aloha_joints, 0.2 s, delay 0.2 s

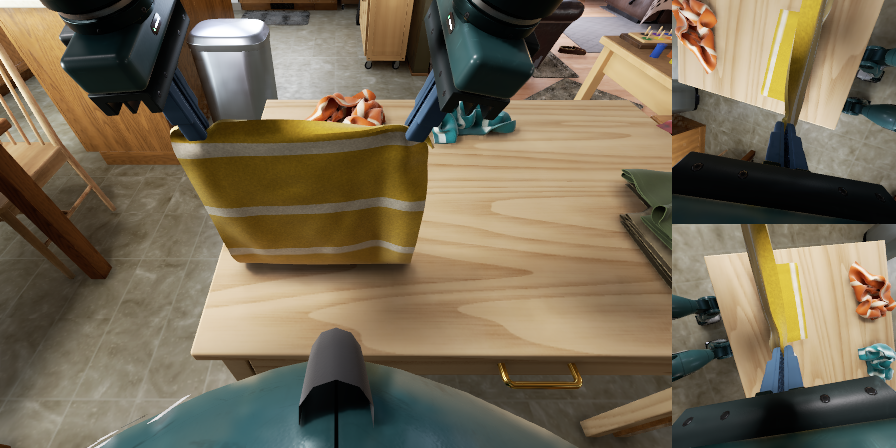R joints 131 39 -105 116 -69 71 -17, 411 -86 1100, 29 21 -93, 96 0 29, 3. L joints 120 47 -92 118 103 -88 -20, 413 150 1099, 29 -9 -95, -96 0 -29, 3. Torso joints 356. Base. Head 0 48. Camera 108 0 1282, 67 0 -74, 0 -100 0
[2.102, 0.827, -1.603, 2.052, 1.804, -1.538, -0.345, 0.03, 2.287, 0.686, -1.824, 2.025, -1.209, 1.248, -0.303, 0.03, 0.356, 0.000, 0.000, 0.000, 0.001, 0.837]

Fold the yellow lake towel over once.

[2.047, 0.877, -1.618, 2.195, 1.820, -1.513, -0.254, 0.00, 2.246, 0.717, -1.846, 2.169, -1.226, 1.204, -0.198, 0.00, 0.356, 0.000, 0.000, 0.000, 0.002, 0.837]
